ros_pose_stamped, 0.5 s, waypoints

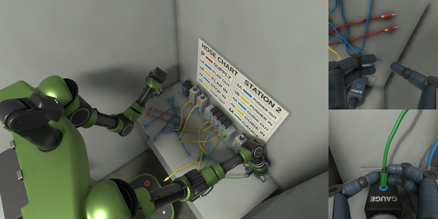R 691 -328 62, 1 0 -100, -7 100 0, 13, tips 0 -16 130, 12 14 130, -12 14 130. L 515 400 168, 0 0 -100, -26 97 0, 24, tips 0 21 130, 12 -20 131, -12 -20 131. Base. Camera 212 -380 1277, 22 48 -85, 83 -54 -10
right_pose: {position: {x: 0.6905, y: -0.3279, z: 0.0624}, orientation: {x: -0.034, y: 0.999, z: -0.002, w: 0.004}}
right_gripper: {position: 0.0128}
right_thumb: {thumb_x: 0.0000, thumb_y: -0.0156, thumb_z: 0.1297}
right_index: {index_x: 0.0115, index_y: 0.0144, index_z: 0.1304}
right_middle: {middle_x: -0.0115, middle_y: 0.0143, middle_z: 0.1303}
left_pose: {position: {x: 0.5148, y: 0.3996, z: 0.1676}, orientation: {x: 0.130, y: -0.991, z: 0.001, w: 0.001}}
left_gripper: {position: 0.0236}
left_thumb: {thumb_x: 0.0000, thumb_y: 0.0209, thumb_z: 0.1295}
left_index: {index_x: 0.0115, index_y: -0.0199, index_z: 0.1306}
left_middle: {middle_x: -0.0115, middle_y: -0.0198, middle_z: 0.1308}
base: {forward: 0.0000, left: 0.0000, turn_left: 0.000}

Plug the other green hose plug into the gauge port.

right_pose: {position: {x: 0.6875, y: -0.3271, z: 0.0610}, orientation: {x: -0.007, y: 0.999, z: 0.000, w: 0.046}}
right_gripper: {position: 0.0000}
right_thumb: {thumb_x: 0.0000, thumb_y: -0.0111, thumb_z: 0.1297}
right_index: {index_x: 0.0115, index_y: 0.0099, index_z: 0.1304}
right_middle: {middle_x: -0.0115, middle_y: 0.0116, middle_z: 0.1305}
left_pose: {position: {x: 0.5149, y: 0.3997, z: 0.1676}, orientation: {x: 0.130, y: -0.991, z: 0.001, w: 0.000}}
left_gripper: {position: 0.0239}
left_thumb: {thumb_x: 0.0000, thumb_y: 0.0209, thumb_z: 0.1294}
left_index: {index_x: 0.0115, index_y: -0.0195, index_z: 0.1305}
left_middle: {middle_x: -0.0115, middle_y: -0.0197, middle_z: 0.1307}
